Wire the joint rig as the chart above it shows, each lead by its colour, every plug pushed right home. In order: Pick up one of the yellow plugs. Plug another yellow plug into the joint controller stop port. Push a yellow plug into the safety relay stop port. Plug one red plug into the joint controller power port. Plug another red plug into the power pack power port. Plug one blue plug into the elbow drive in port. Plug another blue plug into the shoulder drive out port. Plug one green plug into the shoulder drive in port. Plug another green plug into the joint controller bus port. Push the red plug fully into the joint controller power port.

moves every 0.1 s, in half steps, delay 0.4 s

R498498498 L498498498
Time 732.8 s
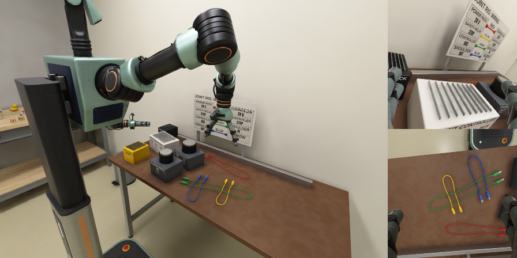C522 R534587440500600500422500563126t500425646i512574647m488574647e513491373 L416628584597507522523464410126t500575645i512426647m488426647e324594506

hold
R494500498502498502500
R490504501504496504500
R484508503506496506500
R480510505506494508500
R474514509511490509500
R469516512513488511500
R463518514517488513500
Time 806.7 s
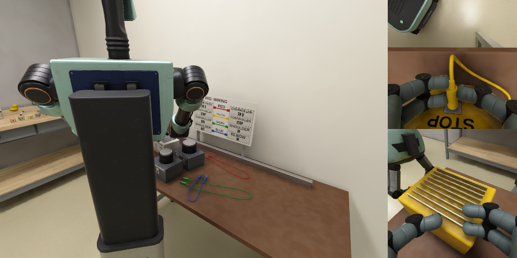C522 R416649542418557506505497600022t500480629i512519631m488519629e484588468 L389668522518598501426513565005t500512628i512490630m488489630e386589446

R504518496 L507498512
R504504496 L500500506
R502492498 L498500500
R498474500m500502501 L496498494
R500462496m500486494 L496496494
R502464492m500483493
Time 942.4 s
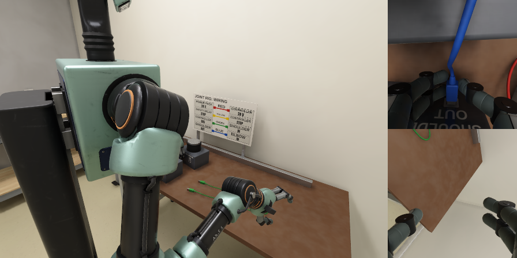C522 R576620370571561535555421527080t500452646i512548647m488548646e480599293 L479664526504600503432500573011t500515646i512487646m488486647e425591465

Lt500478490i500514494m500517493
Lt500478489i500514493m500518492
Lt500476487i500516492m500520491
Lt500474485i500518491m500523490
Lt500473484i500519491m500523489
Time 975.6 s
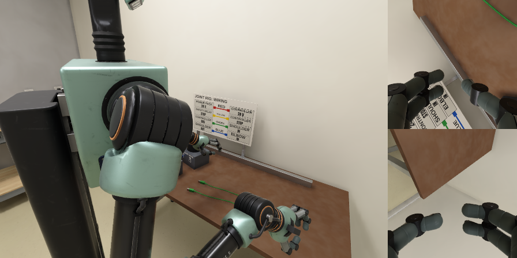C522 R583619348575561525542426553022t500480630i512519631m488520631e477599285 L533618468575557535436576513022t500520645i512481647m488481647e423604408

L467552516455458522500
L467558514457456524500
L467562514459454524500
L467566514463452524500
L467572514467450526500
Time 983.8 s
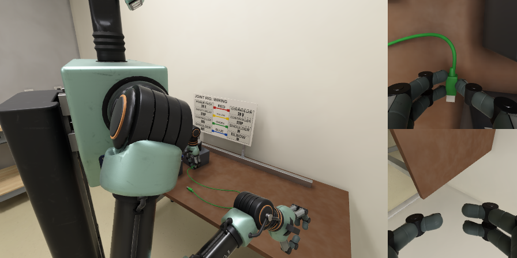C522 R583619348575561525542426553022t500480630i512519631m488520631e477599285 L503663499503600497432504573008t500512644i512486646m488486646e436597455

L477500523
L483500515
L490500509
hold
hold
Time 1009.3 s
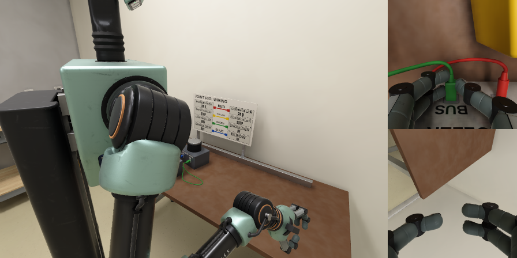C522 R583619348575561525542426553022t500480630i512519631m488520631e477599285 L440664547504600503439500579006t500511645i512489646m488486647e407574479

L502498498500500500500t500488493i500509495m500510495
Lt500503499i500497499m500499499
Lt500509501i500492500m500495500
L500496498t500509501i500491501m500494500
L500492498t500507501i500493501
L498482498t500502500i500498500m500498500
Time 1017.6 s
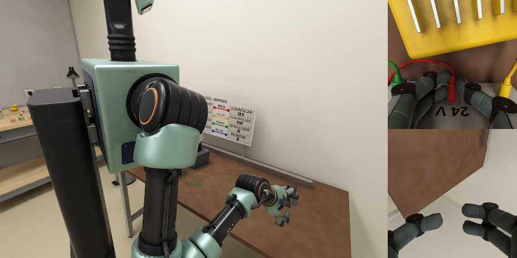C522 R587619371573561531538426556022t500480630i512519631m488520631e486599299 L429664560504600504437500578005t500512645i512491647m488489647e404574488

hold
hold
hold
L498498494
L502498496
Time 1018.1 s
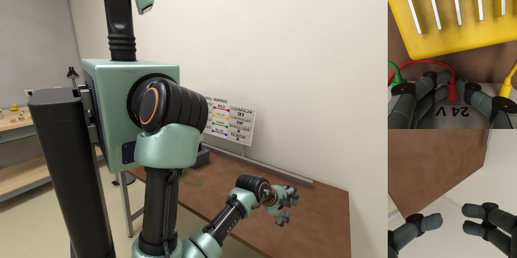C522 R587619371573561531538426556022t500480630i512519631m488520631e486599299 L429664560504600504437500578005t500512645i512491647m488489647e403574488

L504496500
L506496502
L506496502
hold
L504498498
L502498496
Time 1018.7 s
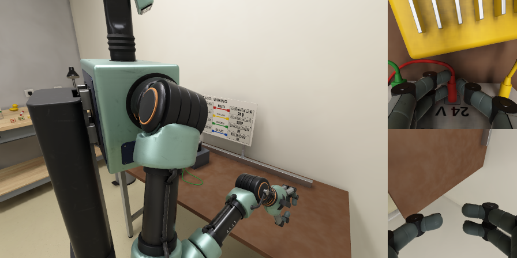C522 R586619371573561531537426556022t500480630i512519631m488520631e486599299 L429664560504600503437500578005t500512645i512491647m488489647e404574488

hold
hold
L502498498t500478489i500517492m500517492
L500498496t500487493i500509495m500510495
Lt500504499i500493499m500495499
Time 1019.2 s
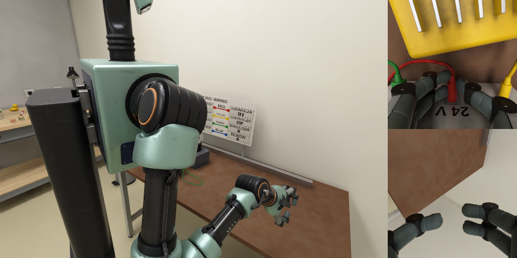C522 R586619371573561531537426556022t500480630i512519631m488520631e486599299 L429664560504600503437500578005t500512645i512491647m488489647e405574488

Lt500515500i500483500m500485500
L500494498t500517500i500481500m500483500
L500490498t500514501
L500470498502504502500t500506500i500494500m500494500
L502450496504510506500
L508432494511524513500
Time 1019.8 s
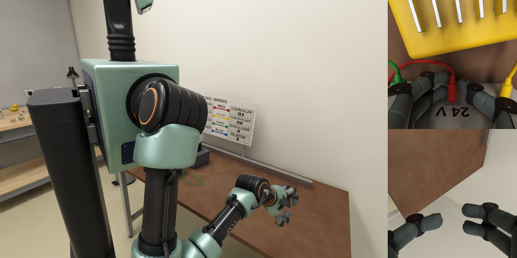C522 R587619371573561531538426556022t500480630i512519631m488520631e486599299 L429665560504600503437500578014t500517645i512485646m488484646e405574488

L517426487519540519500
L527434481523552523500
L539446472525556525500
L550454463529558523500
L558460455529558517500
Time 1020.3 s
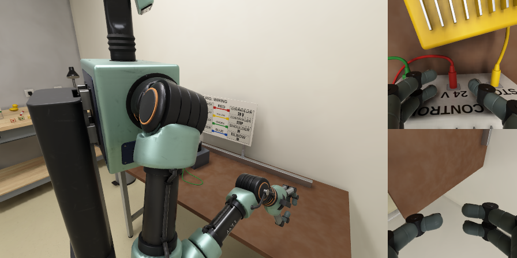C522 R587619371573561531537426556022t500480630i512519631m488520631e486599299 L430655560499600508445493583040t500530645i512472646m488472646e397570488

L561462447527554513500
L563462441526550509500
L563462433526546505500
L560462429526544501500
L558460425524540497500
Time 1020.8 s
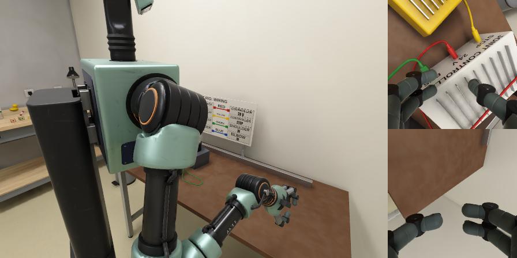C522 R587619371573561531538426556022t500480630i512519631m488520631e486599299 L439642554490594534492465593040t500530645i512472646m488472646e385561487

L558458421522536495500
L552456421520534493500
L548454419518532491500
L542456422518528491500
L536460428515524489500
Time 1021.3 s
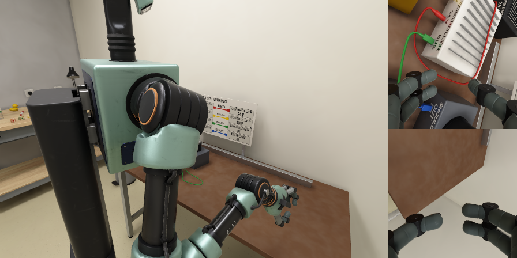C522 R587619370573561531538426556022t500480630i512519631m488520631e486599299 L458630535509580559536442573040t500530645i512472646m488472646e379559483

L527468443511518489500
L520478455508514492500
L509490476504508496500
hold
L500500500
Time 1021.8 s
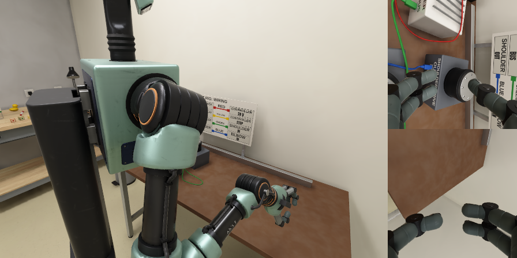C522 R587619370573561531538426556022t500480630i512519631m488520631e486599299 L471619514532568566548428550040t500530645i512472646m488472646e374565474

hold
hold
hold
hold
L500500500
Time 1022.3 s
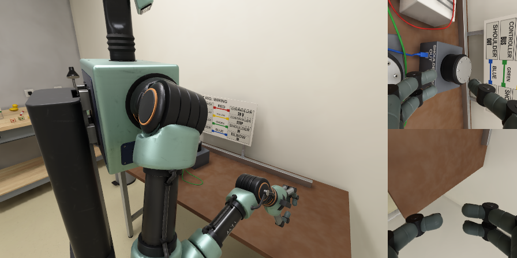C522 R587619370573561531537426556022t500480630i512519631m488520631e486599299 L474616508539564566548425545040t500530645i512472646m488472646e373568468

hold
hold
L498498498
hold
B497499500
L500498498 B486495500
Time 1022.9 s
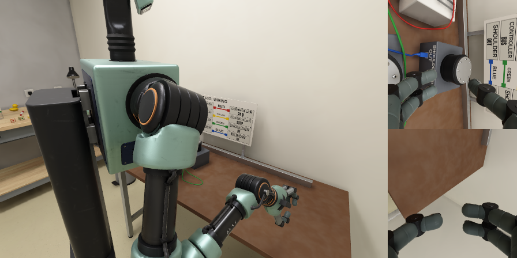C522 R587619370573561531537426556022t500480630i512519631m488520631e486599299 L474616509539564566548425545040t500530645i512472646m488472646e373569468

B471490500
B458485500
B450481500
B447480500
L500496496502500500500 B450482500
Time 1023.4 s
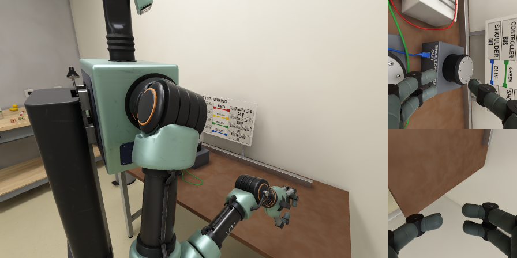C522 R586620370573561531538426556022t500480630i512519631m488520631e485599297 L473617508539565566549425545040t500530645i512472646m488472646e371568467

B458485500
B471489500
B484494500
hold
hold
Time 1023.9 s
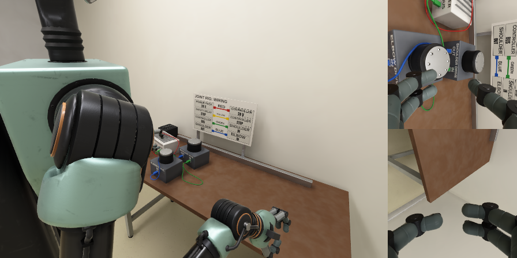C522 R566619343573560532537426556022t500480630i512519631m488520631e468599275 L454615481539563567548424544040t500530645i512472646m488472646e355569444

hold
hold
L494496494
hold
hold
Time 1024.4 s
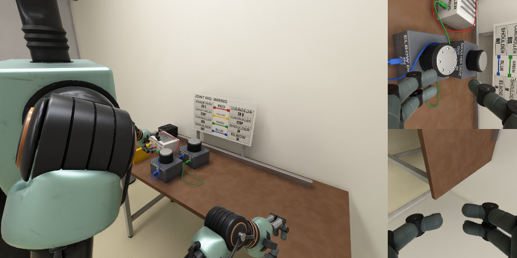C522 R564619339573561531537426556022t500480630i512519631m488520631e464599268 L451616477539564566548424544040t500530645i512472646m488472646e350570436

hold
hold
hold
hold
hold
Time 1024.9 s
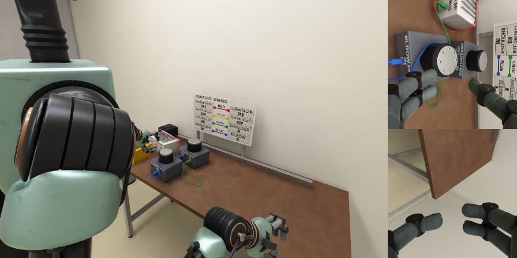C522 R563619339573561531537426556022t500480630i512519631m488520631e463599268 L451616477539564566548424544040t500530645i512472646m488472646e349569437

hold
hold
hold
hold
hold
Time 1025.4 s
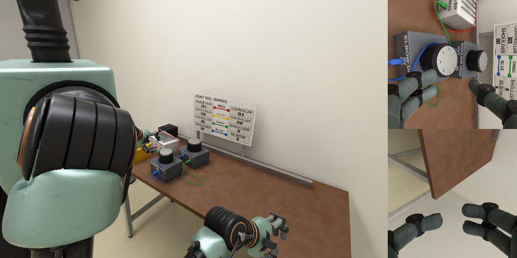C522 R563619339573561531537426556022t500480630i512519631m488520631e463599268 L451616477539564566548424544040t500530645i512472646m488472646e349569437

hold
hold
hold
hold
hold
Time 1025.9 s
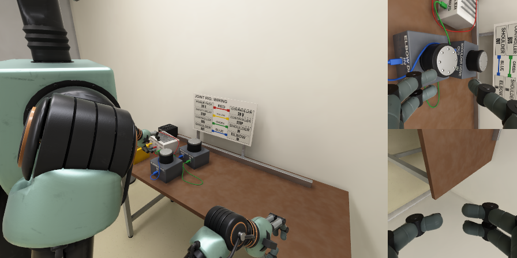C522 R564619339573561531537426556022t500480630i512519631m488520631e463599268 L451616477539564566548425544040t500530645i512472646m488472646e349569437

hold
hold
hold
hold
hold
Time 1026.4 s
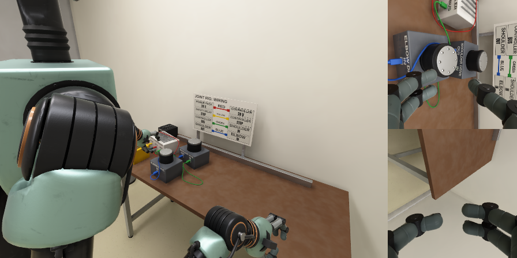C522 R563619339573561531537426556022t500480630i512519631m488520631e463599268 L451616477539564566548424544040t500530645i512472646m488472646e349569437

done
